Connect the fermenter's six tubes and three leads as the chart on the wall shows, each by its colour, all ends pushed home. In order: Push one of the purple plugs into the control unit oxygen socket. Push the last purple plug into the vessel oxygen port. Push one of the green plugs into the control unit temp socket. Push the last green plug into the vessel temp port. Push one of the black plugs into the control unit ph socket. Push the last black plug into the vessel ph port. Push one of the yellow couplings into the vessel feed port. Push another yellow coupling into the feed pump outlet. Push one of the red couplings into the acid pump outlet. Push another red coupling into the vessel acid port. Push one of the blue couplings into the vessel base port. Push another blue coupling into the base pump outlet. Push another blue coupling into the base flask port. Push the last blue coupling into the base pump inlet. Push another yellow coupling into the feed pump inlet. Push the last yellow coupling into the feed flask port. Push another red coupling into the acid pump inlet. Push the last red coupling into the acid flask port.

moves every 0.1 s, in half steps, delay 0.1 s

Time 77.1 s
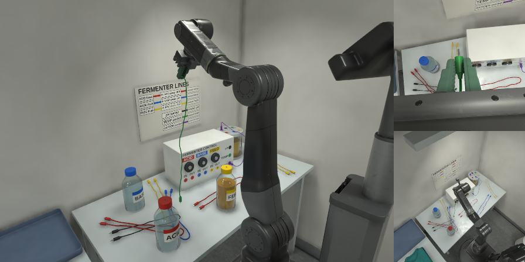C519 R486527519462576553581500558012e543523413

R503468503
R502474501502500501500
R500482503
R502488501
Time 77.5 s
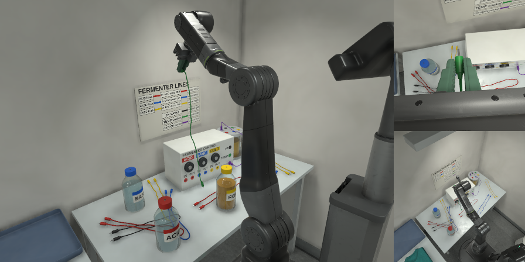C519 R486521520461575554581500558012e541524415

hold
hold
hold
R500498497
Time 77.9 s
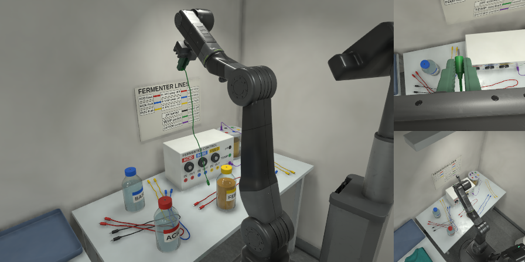C519 R486520520461575554581500558012e541524416

hold
hold
hold
hold
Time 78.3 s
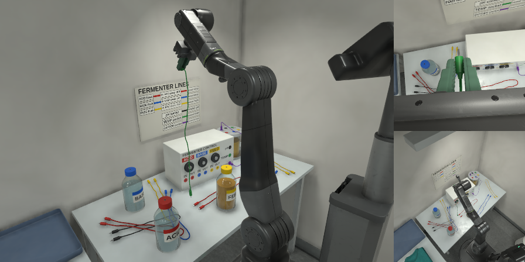C519 R486520520461575554581500558012e540524416

hold
hold
hold
hold
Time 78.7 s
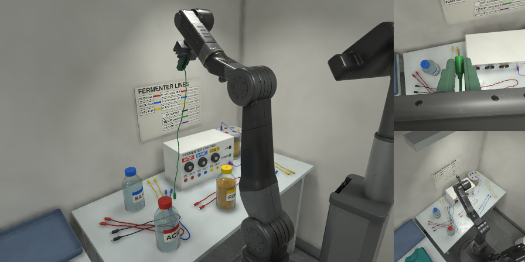C519 R486520520461575554581500558012e540524416

hold
hold
hold
hold
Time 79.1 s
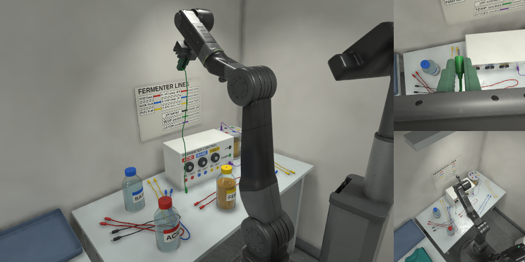C519 R486520520461575554581500558012e540524416

hold
hold
hold
hold
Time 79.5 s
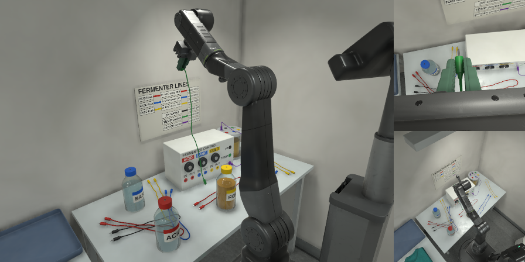C519 R486520520461575554581500558012e540524416

hold
hold
hold
hold
